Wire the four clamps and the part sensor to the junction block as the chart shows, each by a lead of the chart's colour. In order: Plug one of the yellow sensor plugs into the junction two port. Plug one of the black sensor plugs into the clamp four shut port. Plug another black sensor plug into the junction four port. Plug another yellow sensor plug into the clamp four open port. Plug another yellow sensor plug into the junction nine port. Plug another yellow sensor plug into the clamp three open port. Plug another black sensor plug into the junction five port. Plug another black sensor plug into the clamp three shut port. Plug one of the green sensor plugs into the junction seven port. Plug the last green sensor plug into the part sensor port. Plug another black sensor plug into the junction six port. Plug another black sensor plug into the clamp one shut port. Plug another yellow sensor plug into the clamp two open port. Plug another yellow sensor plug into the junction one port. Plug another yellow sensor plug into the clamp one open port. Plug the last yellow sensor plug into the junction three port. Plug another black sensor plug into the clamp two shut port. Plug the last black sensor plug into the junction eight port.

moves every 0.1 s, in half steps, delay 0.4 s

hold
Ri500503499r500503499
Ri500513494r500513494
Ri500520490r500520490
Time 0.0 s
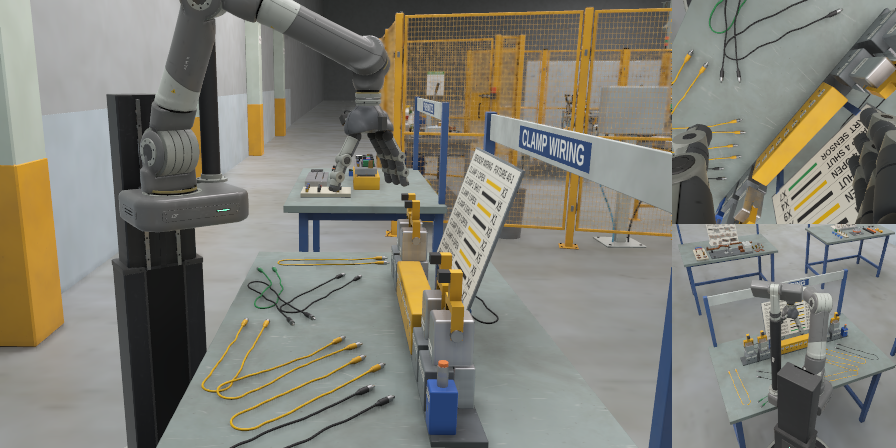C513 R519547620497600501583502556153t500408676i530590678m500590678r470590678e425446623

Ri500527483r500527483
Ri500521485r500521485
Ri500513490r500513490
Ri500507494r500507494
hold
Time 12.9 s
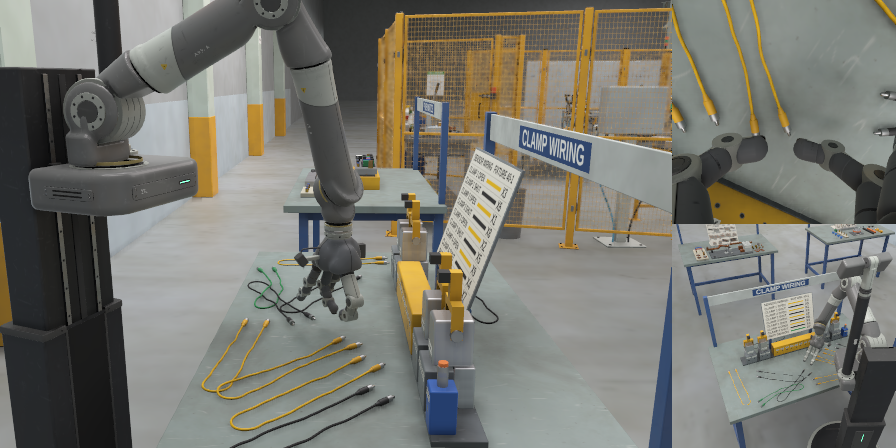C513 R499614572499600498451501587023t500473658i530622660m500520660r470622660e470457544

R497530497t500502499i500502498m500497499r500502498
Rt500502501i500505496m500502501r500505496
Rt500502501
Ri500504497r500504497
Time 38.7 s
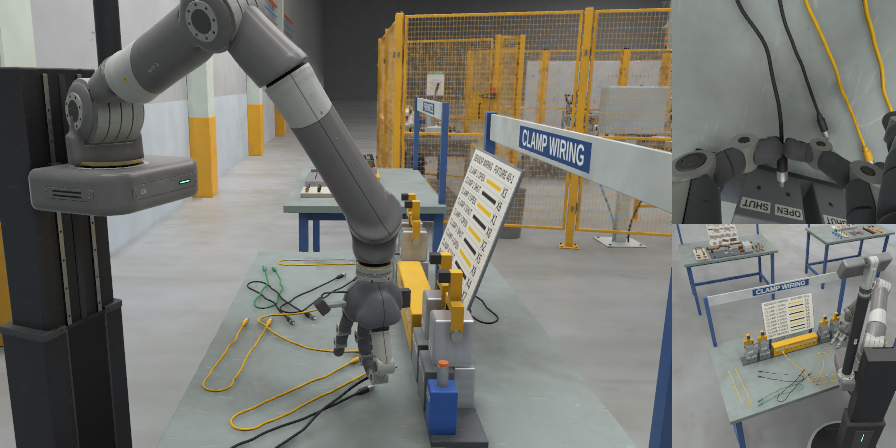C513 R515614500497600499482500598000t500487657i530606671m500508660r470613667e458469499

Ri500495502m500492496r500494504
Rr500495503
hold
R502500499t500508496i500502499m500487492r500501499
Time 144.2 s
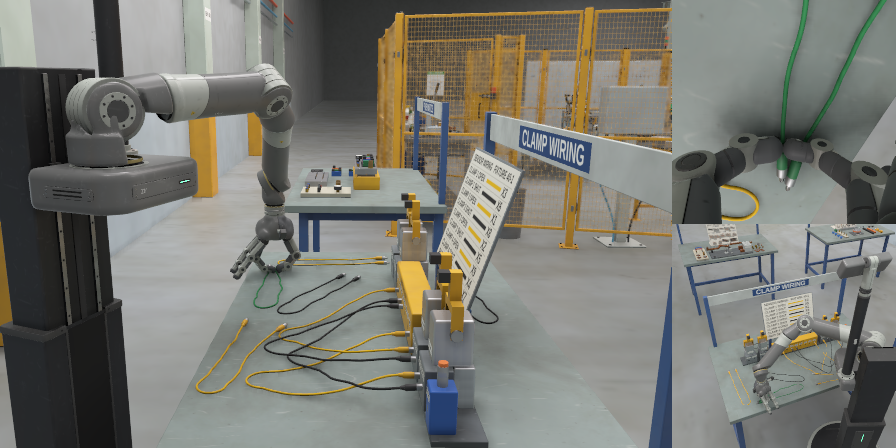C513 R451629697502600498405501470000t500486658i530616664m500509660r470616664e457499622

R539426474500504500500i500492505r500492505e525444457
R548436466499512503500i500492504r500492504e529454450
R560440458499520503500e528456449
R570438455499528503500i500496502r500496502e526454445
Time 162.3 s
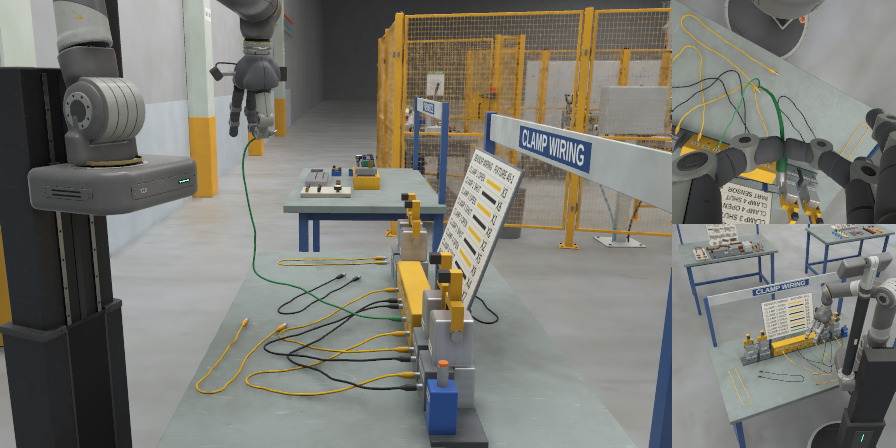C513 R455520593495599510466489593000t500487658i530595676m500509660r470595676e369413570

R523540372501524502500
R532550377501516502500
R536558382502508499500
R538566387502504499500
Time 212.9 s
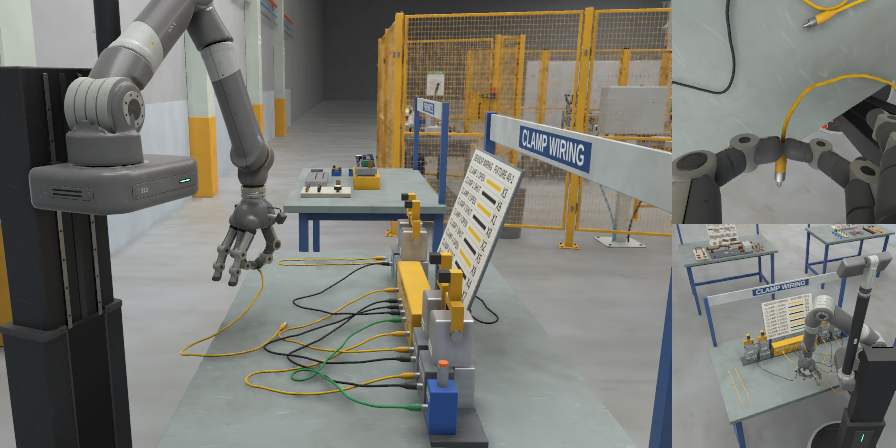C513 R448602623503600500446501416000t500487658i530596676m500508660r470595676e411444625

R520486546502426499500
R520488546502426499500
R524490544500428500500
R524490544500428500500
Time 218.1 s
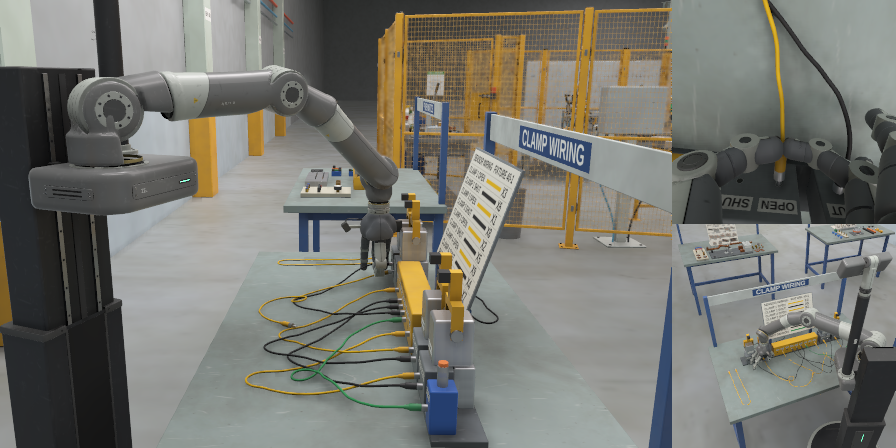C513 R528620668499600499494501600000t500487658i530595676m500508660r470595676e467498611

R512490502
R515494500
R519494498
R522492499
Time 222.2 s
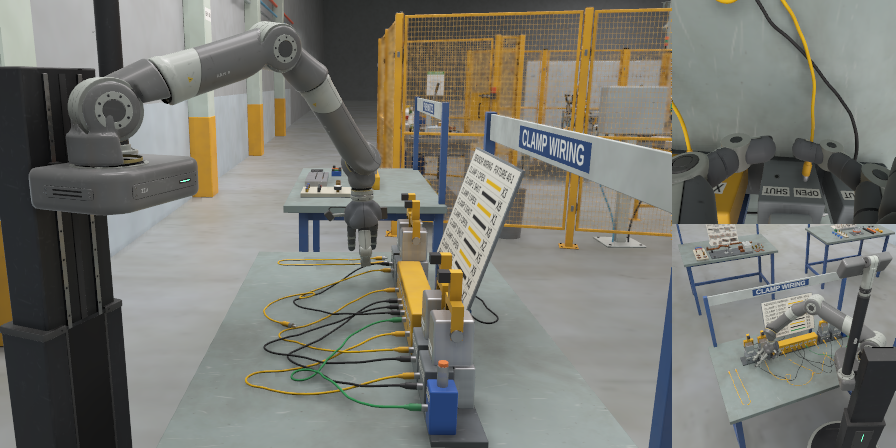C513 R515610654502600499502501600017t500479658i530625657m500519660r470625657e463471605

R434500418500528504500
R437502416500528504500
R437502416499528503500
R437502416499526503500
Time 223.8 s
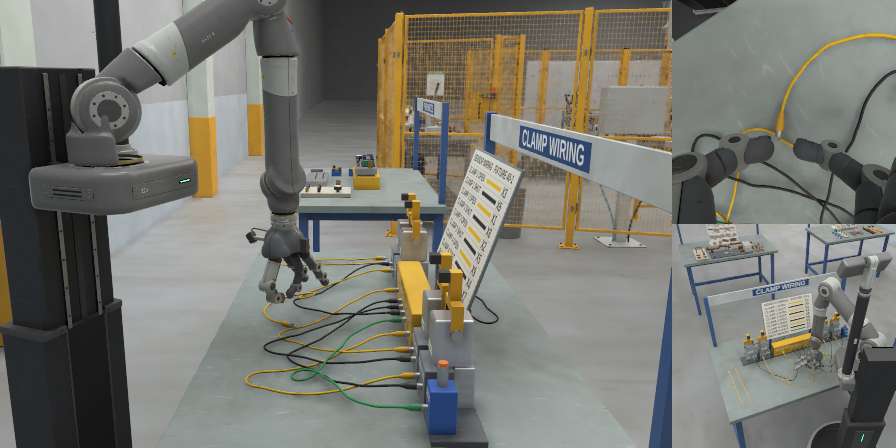C513 R470614596497600500551501586018t500478658i530625657m500519660r470625657e458450589

R494520502500502500500
R489542505500508500500
R490556507500510500500
R493556505500508500500
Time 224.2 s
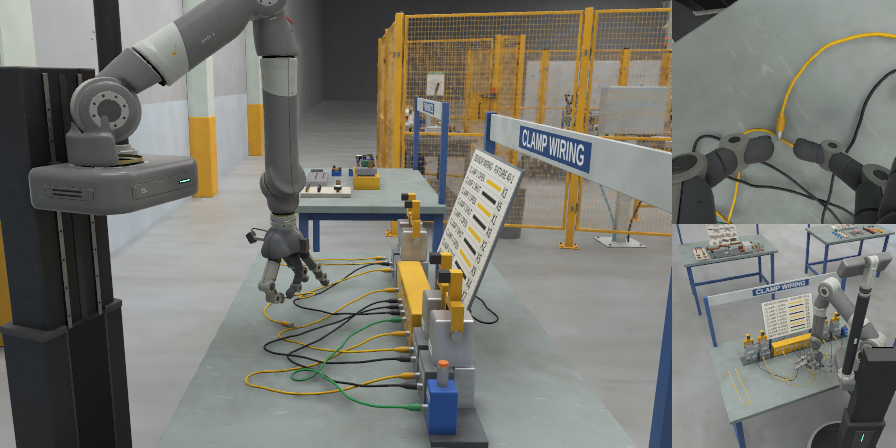C513 R470614596497600500552501585018t500478658i530625657m500519660r470625657e458450589

R496546502
R497534499
R499518498
hold
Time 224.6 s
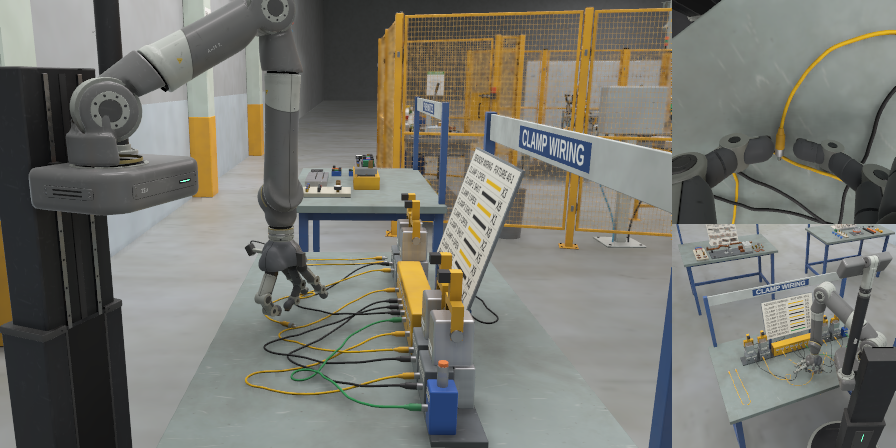C513 R468625597497600500557502582018t500478658i530625657m500519660r470625657e463460595

hold
Rt500505500m500497500
Rt500506500m500495500
Rt500506500m500495500
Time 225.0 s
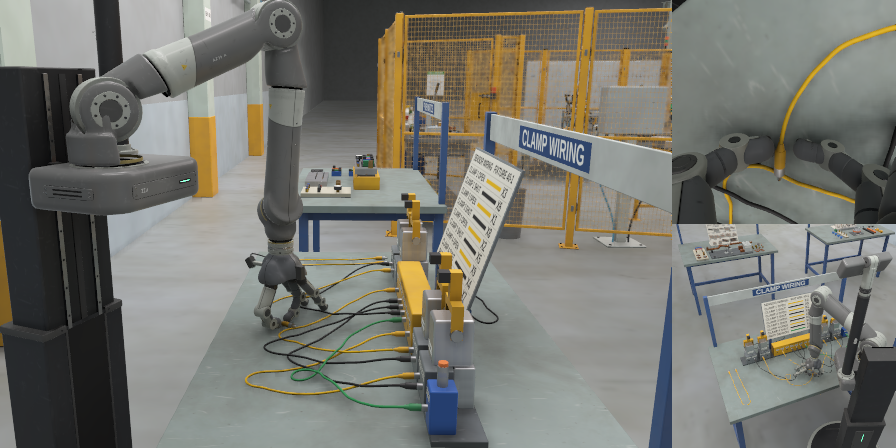C513 R468630597497600500557502582018t500478658i530625657m500519660r470625657e465465596

Rt500504500m500495500
Rt500503500m500495500
Rt500503500m500495500
Rt500499499m500499499
Rt500501498i500499501m500498498r500497502
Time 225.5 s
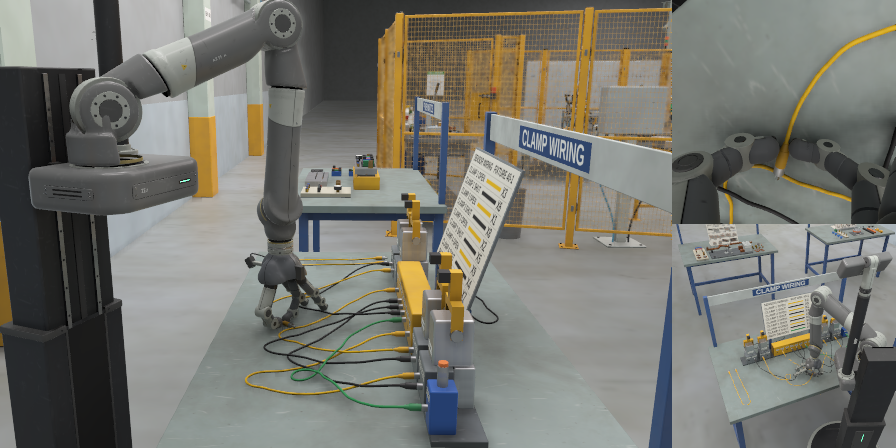C513 R468630597497600500557502582007t500484658i530625657m500514660r470625657e465465596

Ri500495504m500497497r500493506
Rt500502499i500493506m500496498r500493506
Rt500502499i500493506m500496498r500492506
Rt500503499i500492506m500496499r500492506
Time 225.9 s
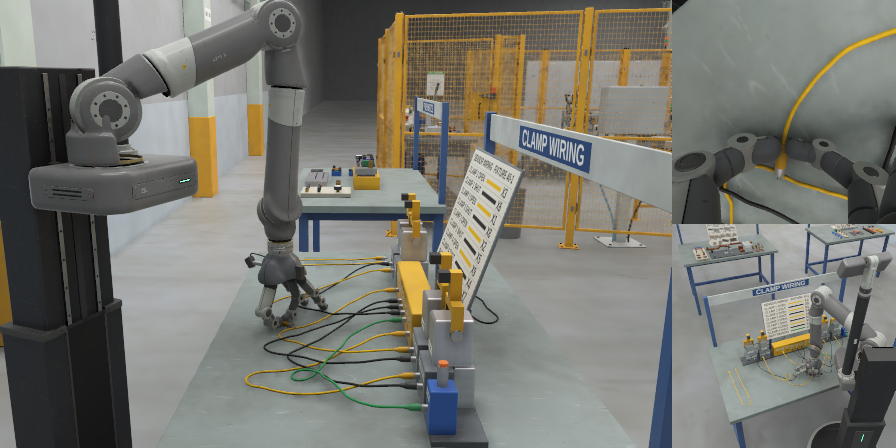C513 R468630597497600500557502582003t500485657i530624657m500511660r470624657e465465596

Ri500492506m500495498r500492506
Rt500504498i500492506m500494497r500492505
Rt500504498i500492506r500492505
Rr500492505
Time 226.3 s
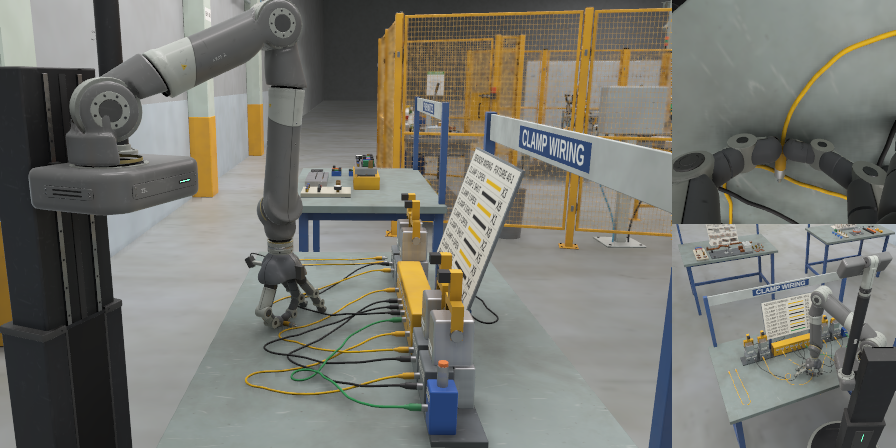C513 R468629597497600501557501582000t500485657i530619662m500509658r470616663e465465596

R497504497i500492506r500492505
R489500500504500505500r500492505
R477490508517500508500m500494497r500492505
R468480516524498511500r500492505
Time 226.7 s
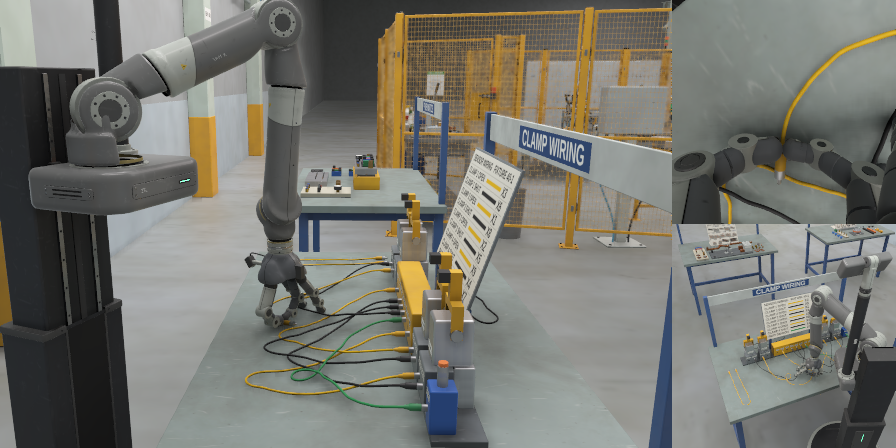C513 R468629597498600502557500582000t500486657i530615665m500509659r470613666e465464595

R457476527521498508500r500492505e520490430
R456472534513498505500t500504498r500491504e499484472
R475456533508498503500r500492504e484464483
R504444524503498503500e476450480
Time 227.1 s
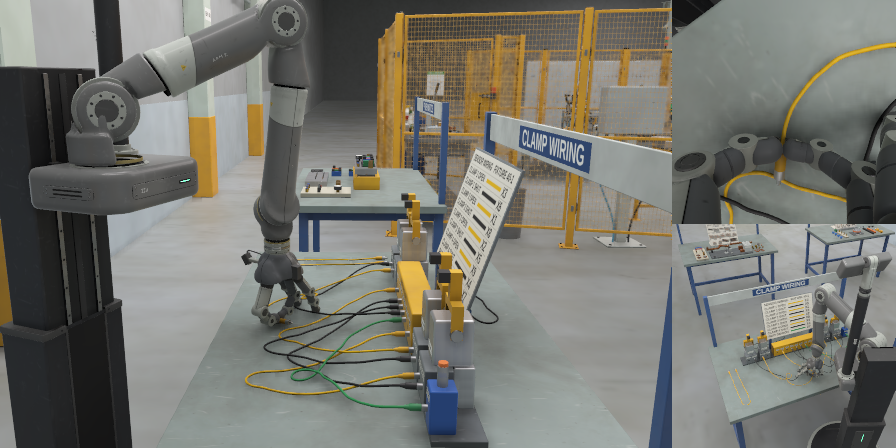C513 R464627599494599513557493582000t500486657i530609670m500509659r470605671e470463581

R538448527499492503500e479454476
R563460540498484501500
R585472550496474502500
R600482555496466502500
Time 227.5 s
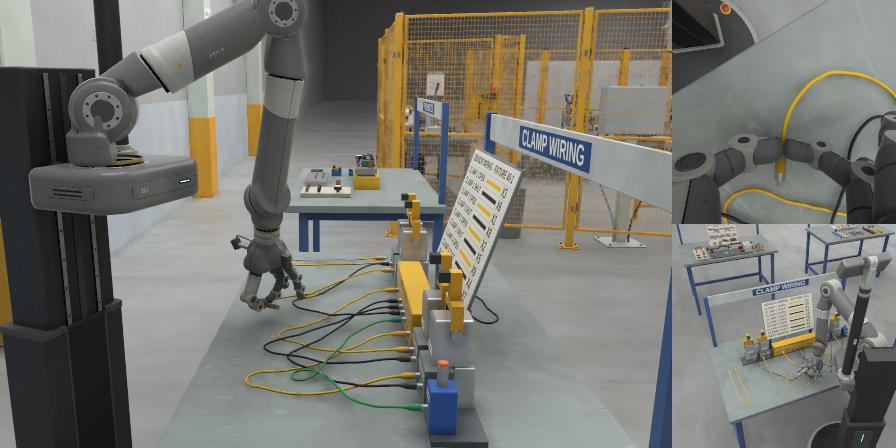C513 R459618606492598519556489582000t500487657i530608670m500509659r470596676e467456578

R604490553496462500500
R604496553496462500500
R601502557496462500500
R601506557495462498500
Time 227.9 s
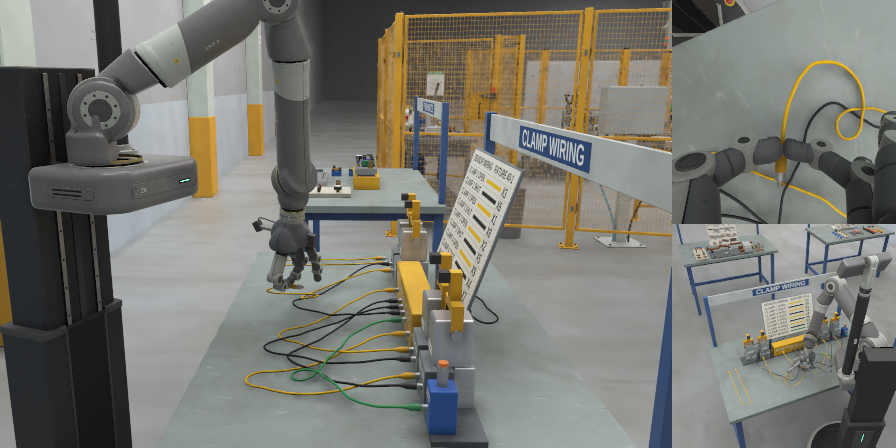C513 R476611616488598514540492591000t500487657i530608670m500509659r470595676e467454573

R602510554497466497500
R597514547497472497500
R581518535498482496500
R564522522501490497500
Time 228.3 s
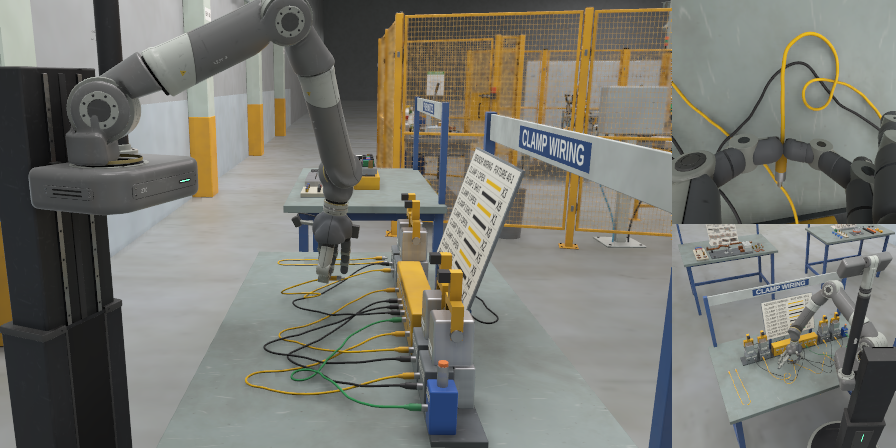C513 R499611628484599506510495599000t500487657i530608670m500509659r470595676e473466575

R553522512501496497500
R542520506
R520512502
hold
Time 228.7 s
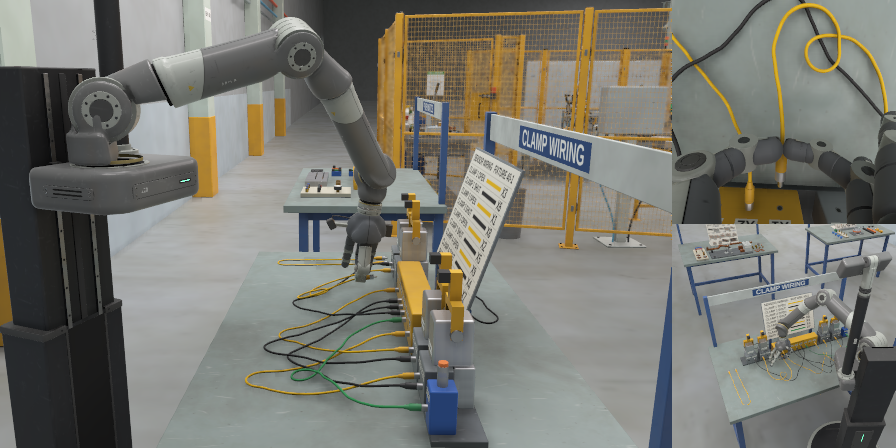C513 R517615636484599502495497600000t500487657i530608670m500509659r470595676e478480580

hold
hold
hold
hold
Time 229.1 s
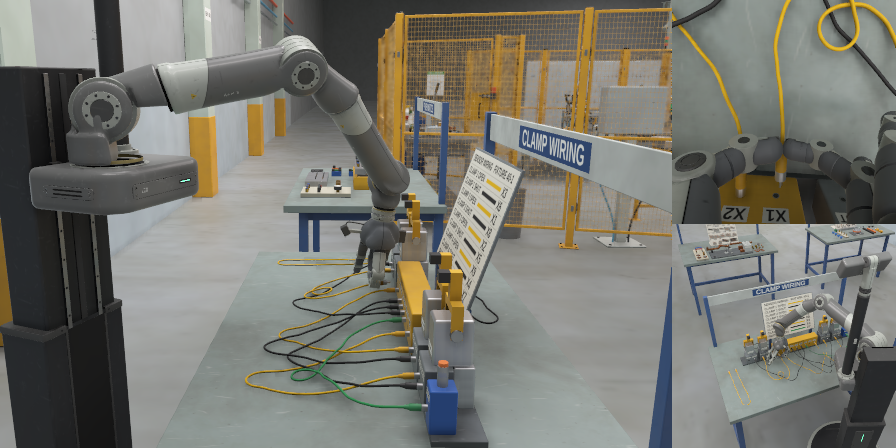C513 R523618637485599502494497600000t500487657i530608670m500509659r470595676e479486581

R502498499
hold
hold
hold
R502500499t500506497i500501499m500491495r500502499
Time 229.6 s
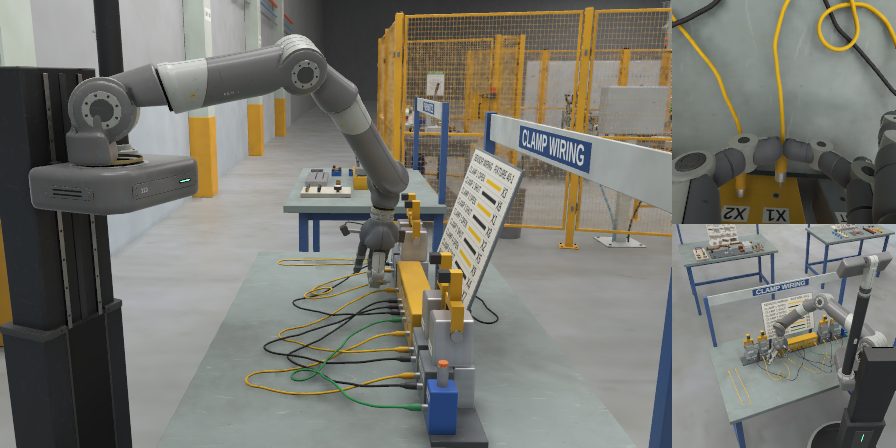C513 R523618637485599502494497600000t500487657i530608670m500509659r470595676e479486581

R504502498t500510495i500502499m500485491r500504498
R507504497t500512493i500501499m500482488r500502499
R510506498m500481488r500499500
R510506498t500512493i500499500r500498501
R508506499500498500500i500496502
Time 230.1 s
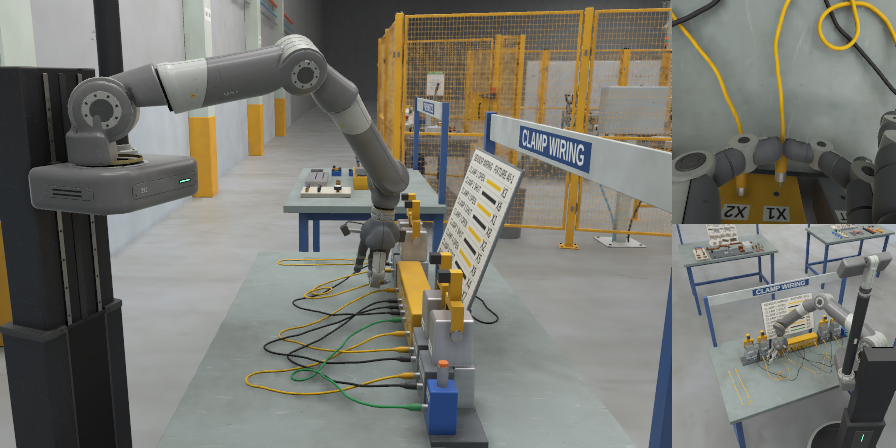C513 R523618637485599502494497600000t500487657i530607671m500509659r470596676e479486581

R508504499i500495503
R509500500i500494503m500480487
R511500500
R508502499i500496502r500499500
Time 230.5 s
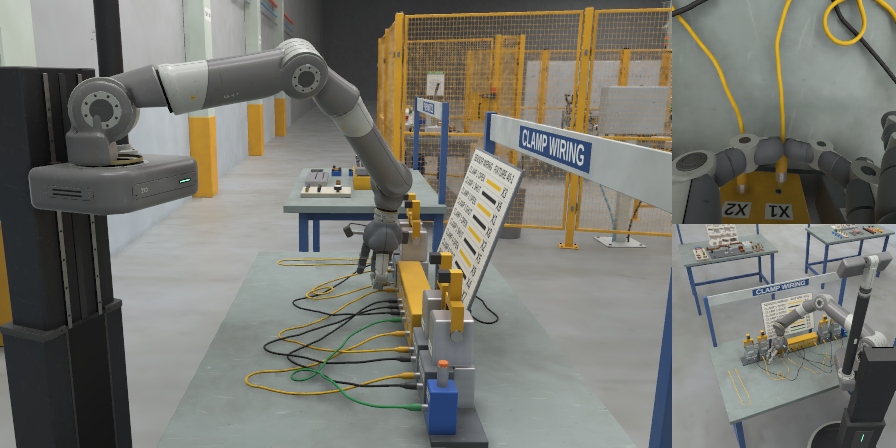C513 R525619637485599502494497600000t500487657i530607670m500509660r470596676e479488581

R508504499t500512492i500496502
R508504499500500500500
R506502498
R504498500501498493500i500497501
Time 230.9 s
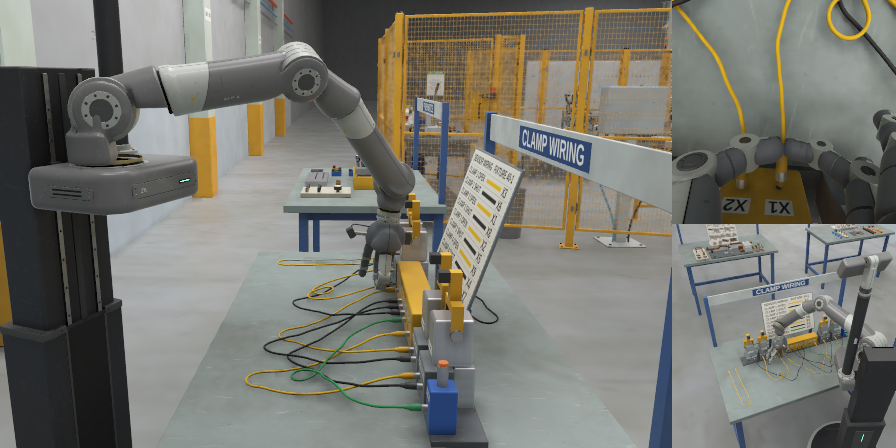C513 R527619637485599502494497600000t500488657i530600674m500509660r470595676e480490581

R504494500502498484500
R503490503502498480500
R503488503504498479500
R505488502502500484500
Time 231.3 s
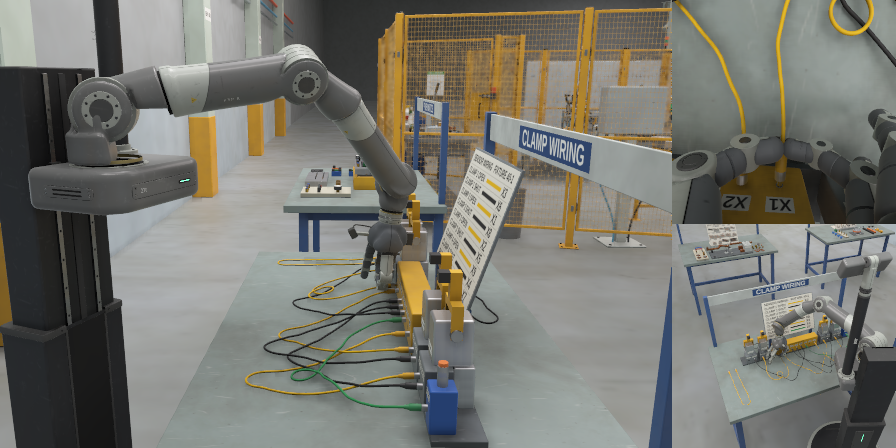C513 R528620637486599502494497600000t500488657i530597676m500509660r470594676e479489582

R510490502500500491500
R513494501
R517494499502500499500
R519494498504500498500
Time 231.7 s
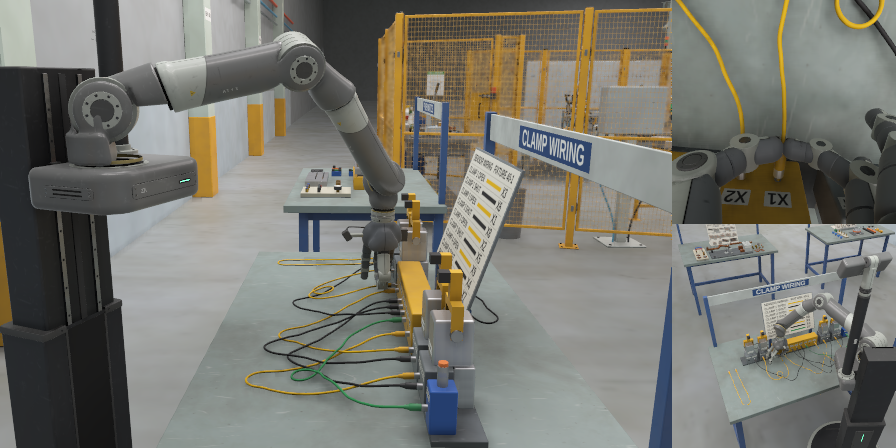C513 R527619637499600503493497600000t500487658i530595676m500508660r470594676e477481583

R521494498
R519494498506500498500
R519494498508500499500
R516492497510500498500
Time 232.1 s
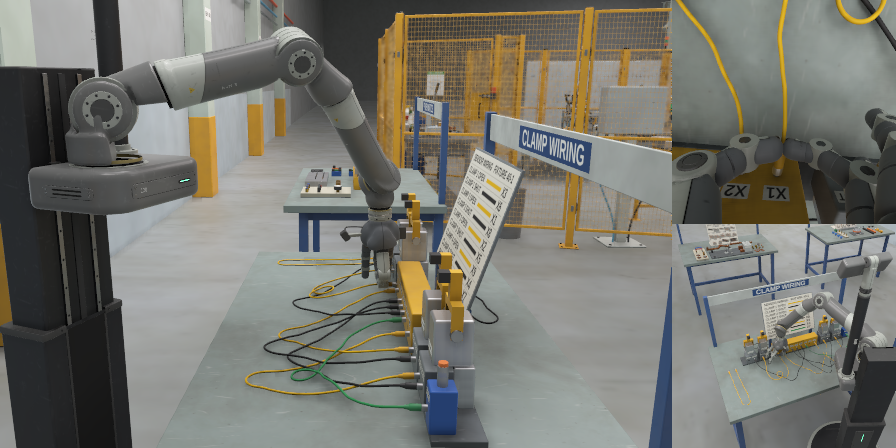C513 R528618637501600504493496600000t500487658i530595676m500508660r470594676e477482583

R512494497510500498500
R506494498508500499500
R502496499
R500496500
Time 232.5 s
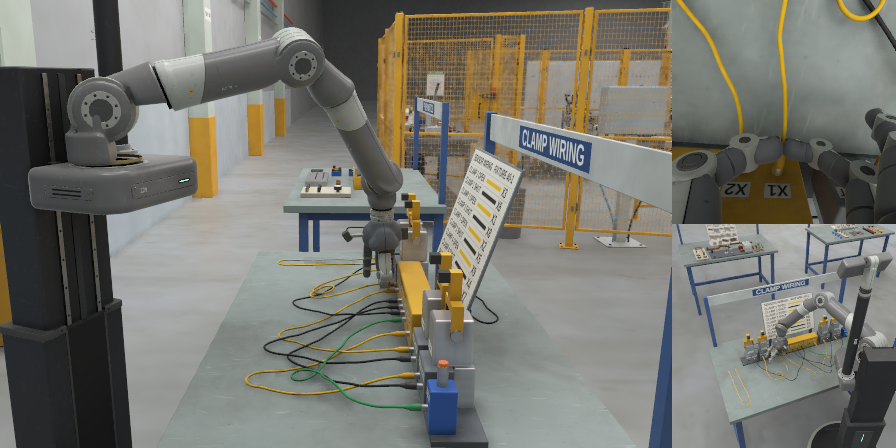C513 R529618637500600508493492599000t500487658i530595676m500508660r470594676e478482579

hold
hold
R500500500500500500500
hold
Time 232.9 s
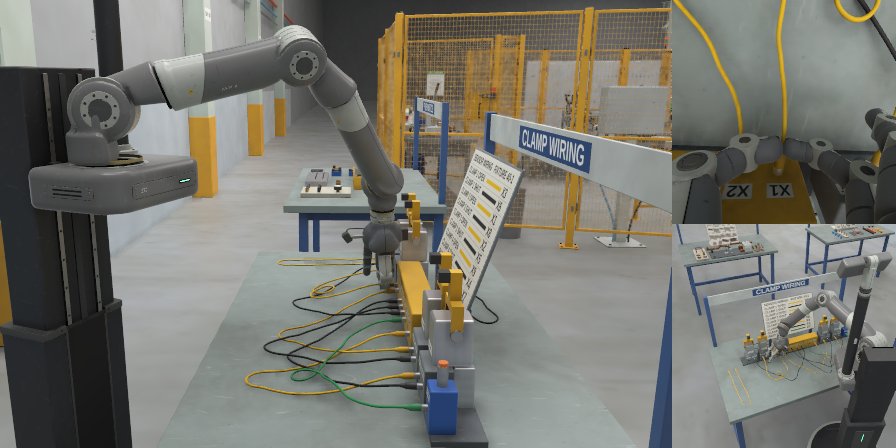C513 R529618637501599512493488599000t500487658i530595676m500509660r470594676e479481577

hold
hold
R500498500t500514491
R502496499502500499500t500510493i500507497m500485490r500507497
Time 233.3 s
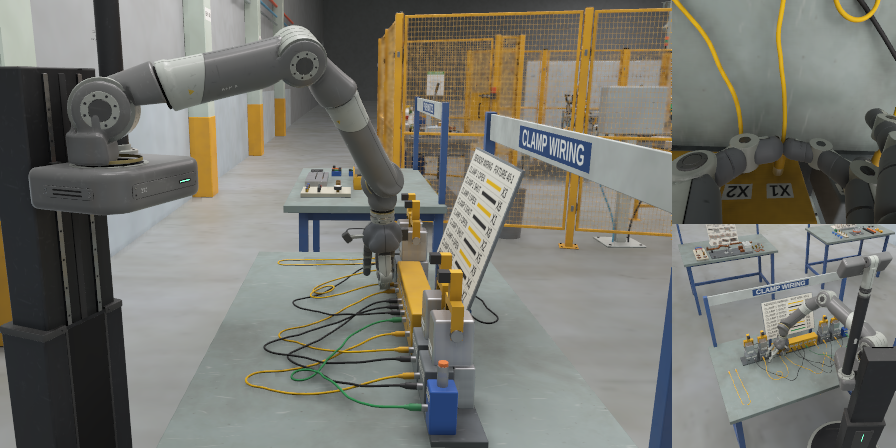C513 R529618637500599512493489599000t500487658i530595676m500508660r470594676e479482577

Rt500502497i500519490m500497496r500519490
Rt500496500i500521487m500506500r500523486
Rt500494500i500516489m500508500r500519487
R499494498i500511491m500508501r500513490
R488476492t500496500i500509492m500504501r500508494
R478456484t500498499m500501500
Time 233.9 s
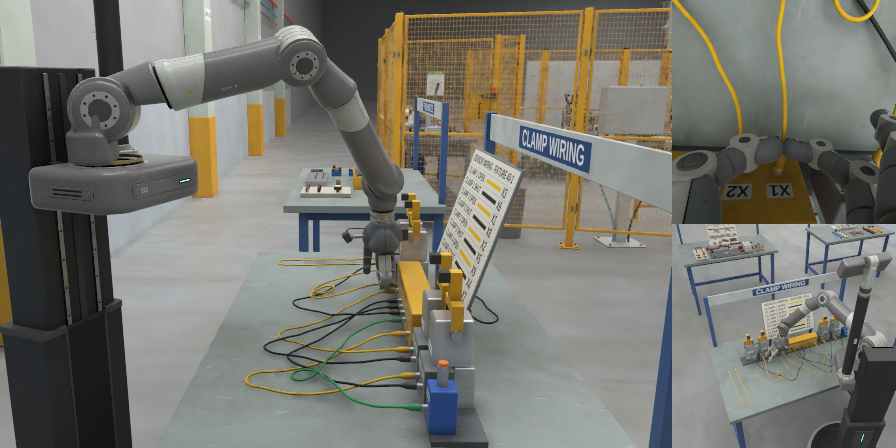C513 R529618637500599512493488599000t500486658i530608670m500509659r470607670e479481577

R470442465500504500500t500500499
R465442445496510502500t500497500m500503500
R464446426494516502500
R460448413493520503500
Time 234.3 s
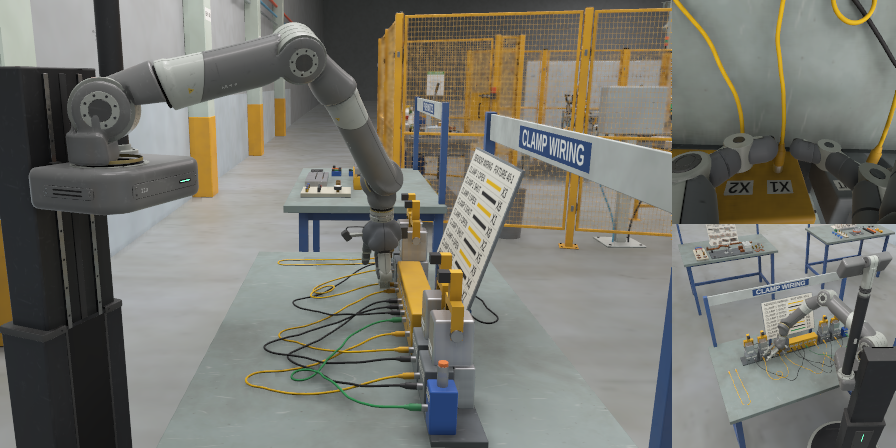C513 R527614636501599512493488599012t500481658i530622659m500516660r470624657e477475575

R459450406491522504500t500499500
R459452405492524506500
R459452405492526506500
R460450404492526506500
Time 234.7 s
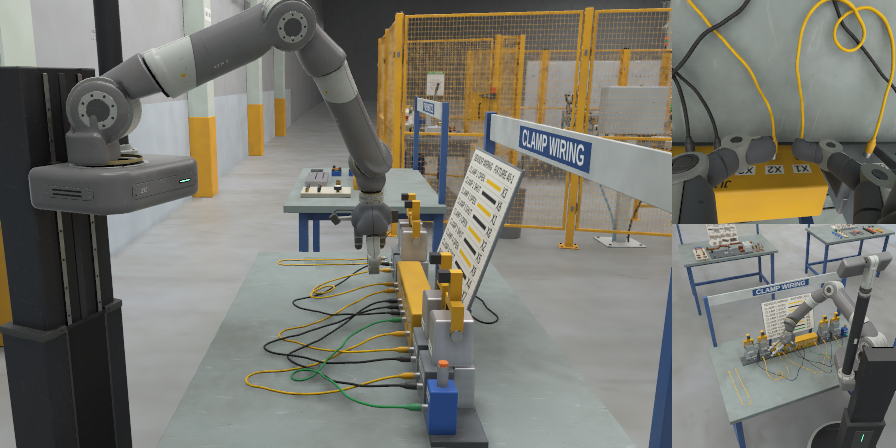C513 R520602623502599510502490599017t500479658i530624657m500519660r470625657e471458568

R460450404492524506500
R461452406492520506500
R464458417493514505500
R470468430497508503500
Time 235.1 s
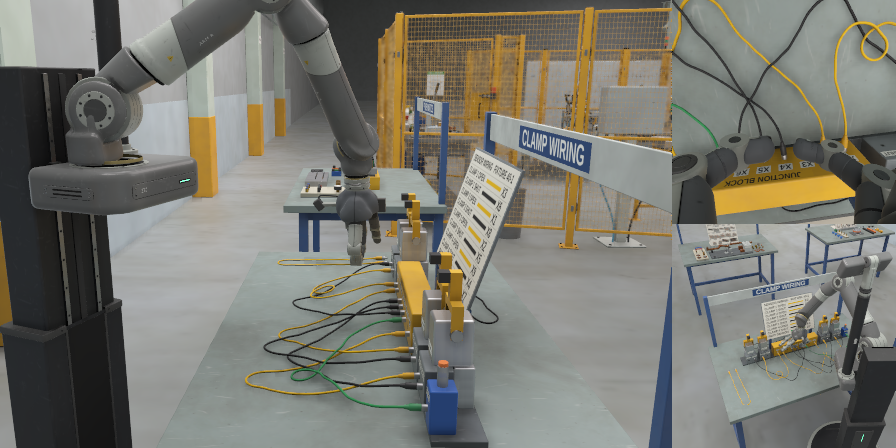C513 R511591602501600504521496598018t500478658i530624657m500519660r470625657e461443560

R478484444499504503500
R484496457
R490502478
R498502494
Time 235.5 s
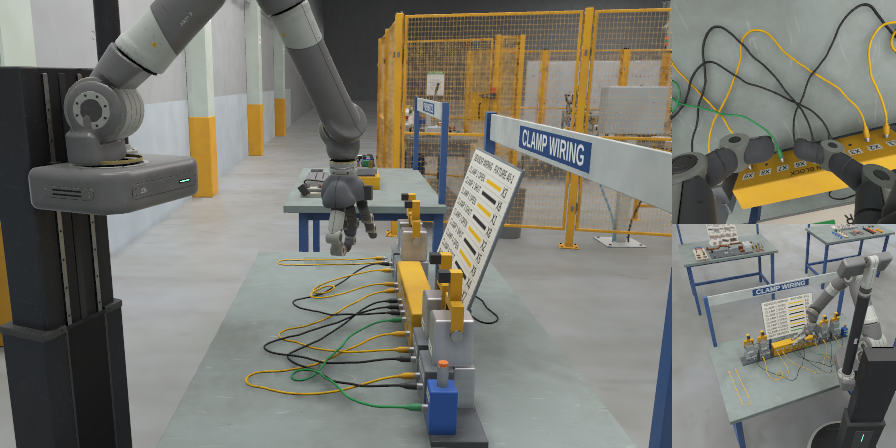C513 R502581583499600500534500594018t500478658i530624657m500519660r470625657e450433552

hold
hold
B500500501
B500500505
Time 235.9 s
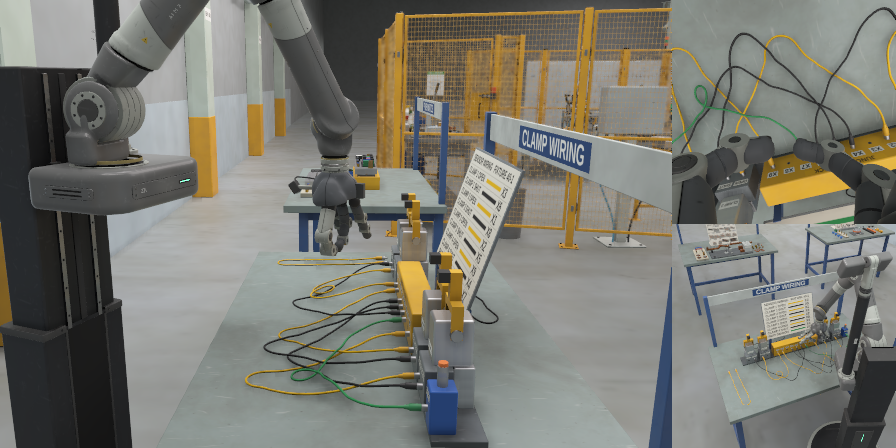C513 R499580575498600500535501594018t500478658i530624657m500519660r470625657e449431549

B500500512
B500500519
B500500525
B500500531
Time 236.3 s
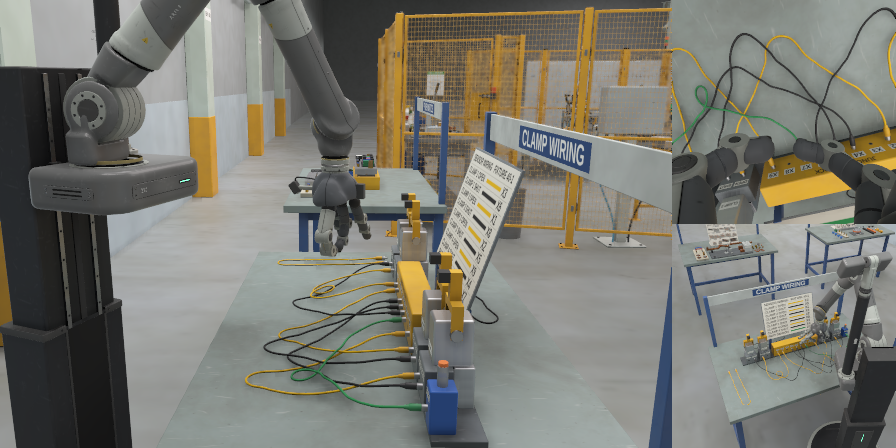C513 R499580575498600500535501594018t500478658i530624657m500519660r470625657e449432549

B500500537
R499498503 B500500542
B500500547
B500500553
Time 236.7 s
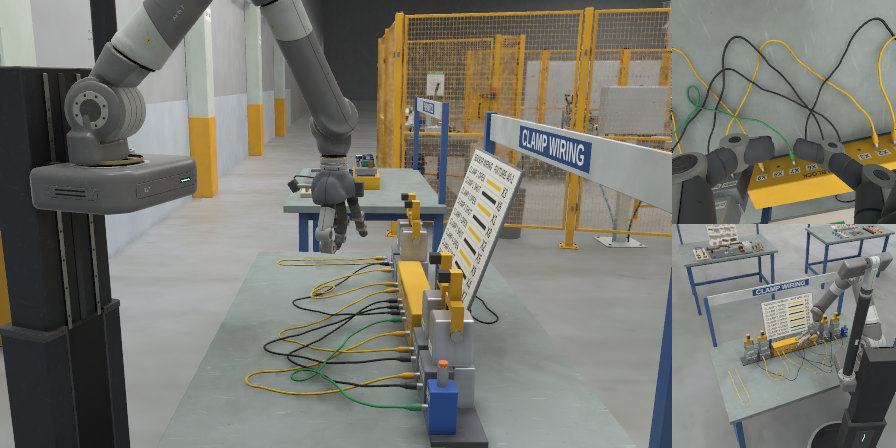C513 R498580583498600500529501596018t500478658i530624657m500519660r470625657e449432555

B500500558
B500500562
B500500566
B500500569
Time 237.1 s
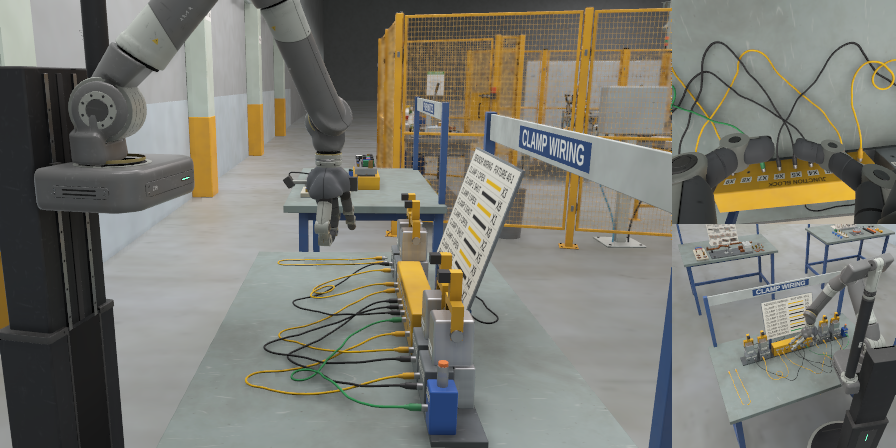C513 R494580600498600499515501599018t500478658i530624657m500519660r470625657e449431566

R498500501 B500500572
B500500576
B500500579
B500500580
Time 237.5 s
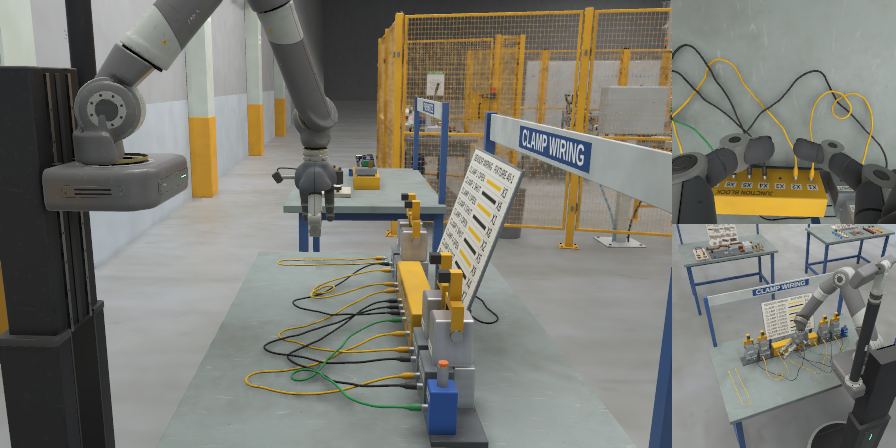C513 R484580623498600499496501600018t500478658i530624657m500519660r470625657e447431581

R500500500 B500500582
B500500583
B500500583
B500500584
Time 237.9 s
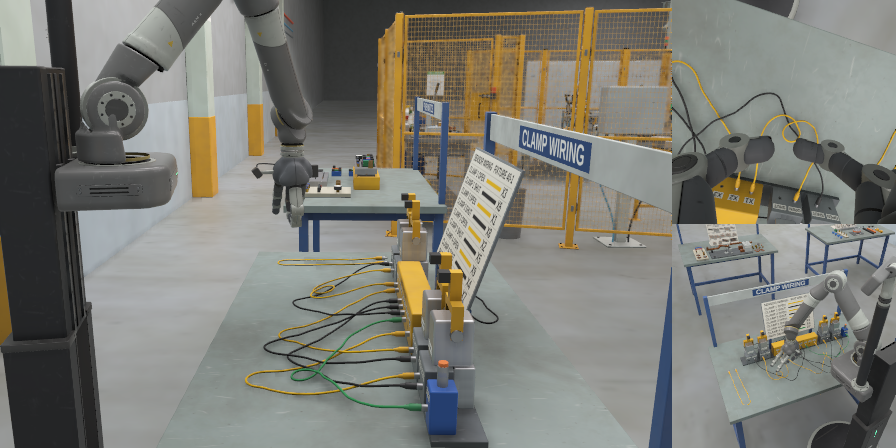C513 R466580647498600498473501596018t500478658i530624657m500519660r470625657e440431598

B500500583
B500500582
B500500581
B500500580
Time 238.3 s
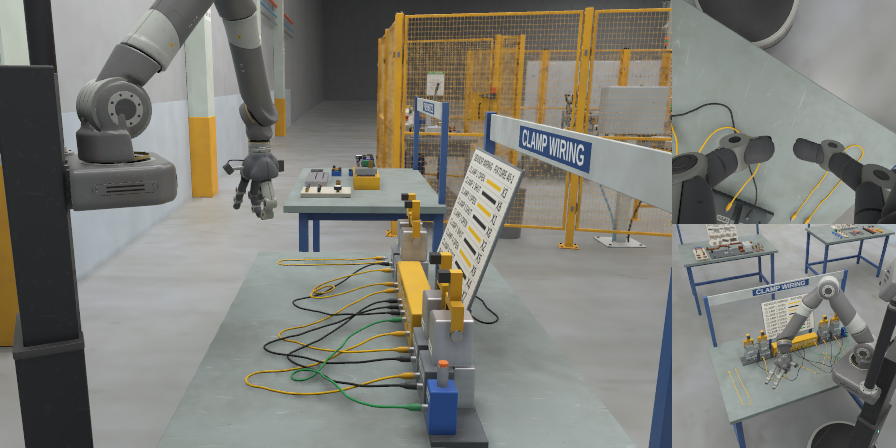C513 R441580668499600498449501586018t500478658i530624657m500519660r470625657e428432614

B500500577
B500500575
B500500571
B499500568
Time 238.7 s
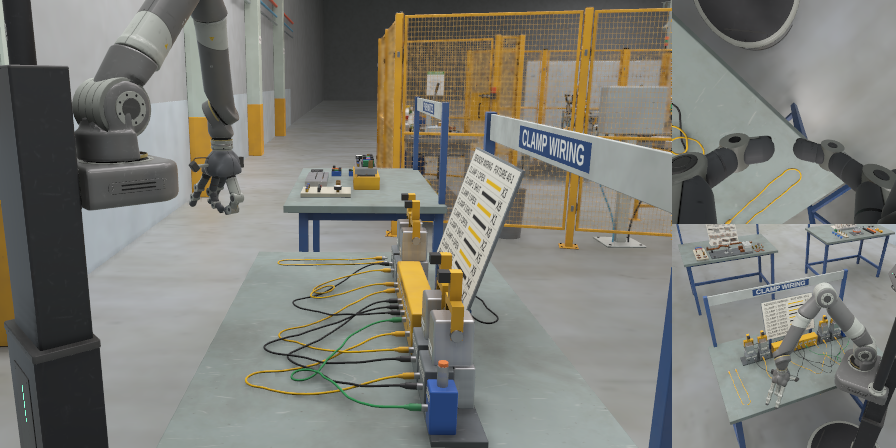C513 R412580681499600498429501570018t500478658i530624657m500519660r470625657e413432625

B499500563
B500500559
R502500499 B501500555
B500500550
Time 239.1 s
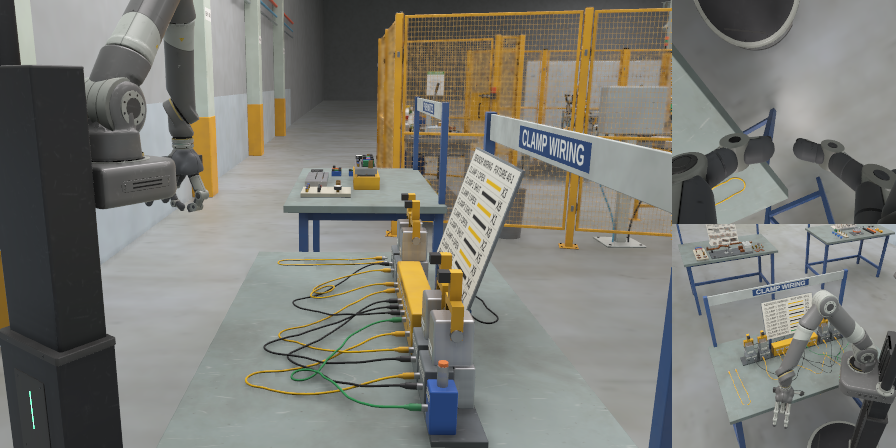C513 R383580687500600498415501553018t500478658i530624657m500519660r470625657e397432632

B500500544
B500500539
B500500534
R503500501 B500500527
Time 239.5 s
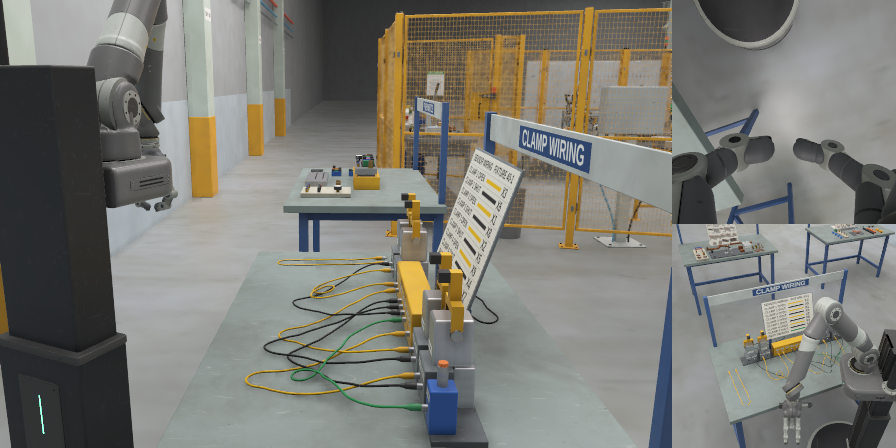C513 R361580686500600498407501537018t500478658i530624657m500519660r470625657e385431635

B500500521
B500500515
R503500501 B500500509
B501500503
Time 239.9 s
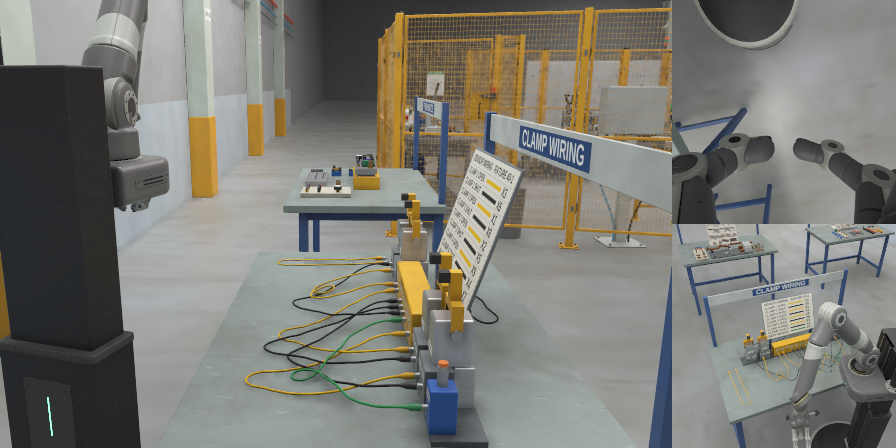C513 R346580684501600498403501526018t500478658i530624657m500519660r470625657e377431636

B507500501
R500500500 B518500501
B529500502
B540500503
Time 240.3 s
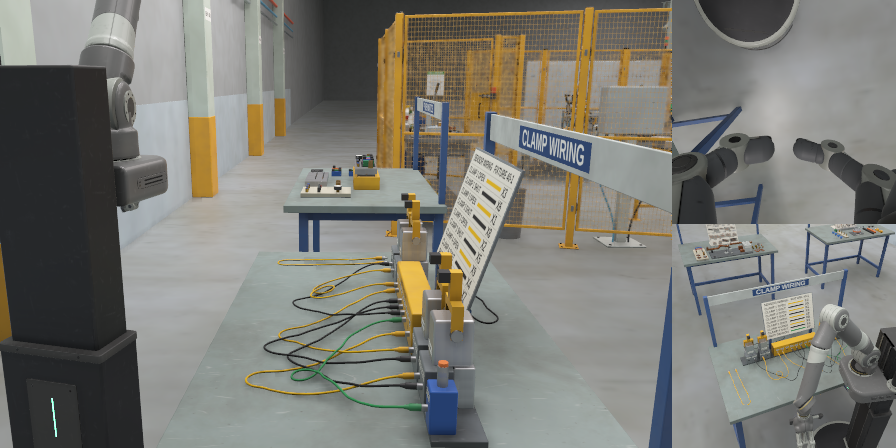C513 R342580683501600498402501522018t500478658i530624657m500519660r470625657e375432636

B548500505
B555501506
B561501506
B564500505
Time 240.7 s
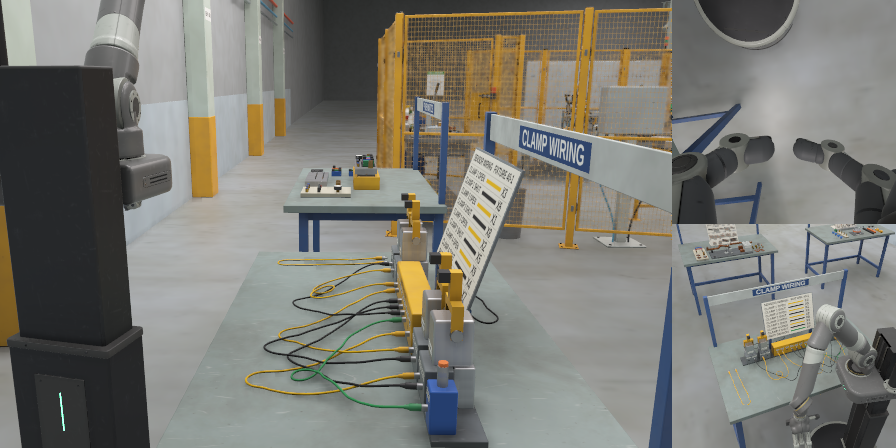C513 R344580692501600498402501521018t500478658i530624657m500519660r470625657e377431648

B565500505
B564501507
B562501507
B557500505
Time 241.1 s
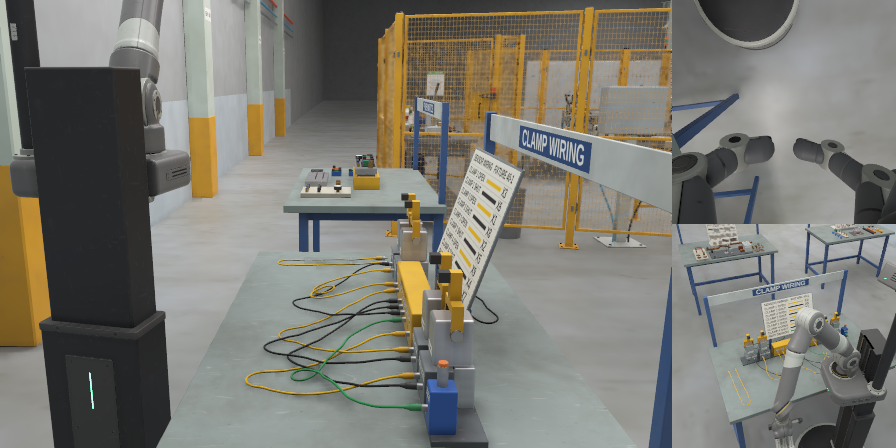C513 R347580715501600498402501519018t500478658i530624657m500519660r470625657e382431673

B550500504
B542500505
B532500504
B521500502
